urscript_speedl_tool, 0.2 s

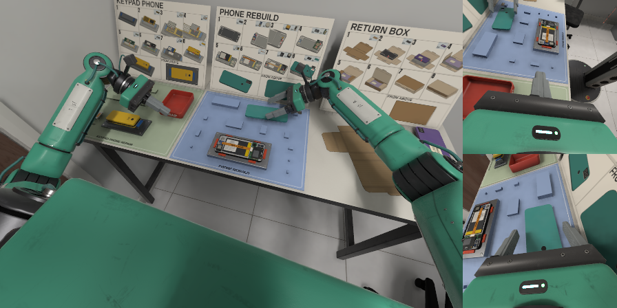R 149 498 571, -82 57 12, 22 11 97, 94. L -214 436 482, 79 57 -22, -27 0 -96, 0. Base. Camera 534, 0 81 58, 100 0 0

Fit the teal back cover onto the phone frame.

speedl(in_tool([-0.016, 0.001, 0.025, 0.01, 0.05, -0.04]), a=5) # right
rq_move(45) # right
speedl(in_tool([0.000, 0.000, 0.000, 0.00, 0.00, 0.00]), a=5) # left
rq_move(254) # left
set_base([0.000, 0.000, 0.00])
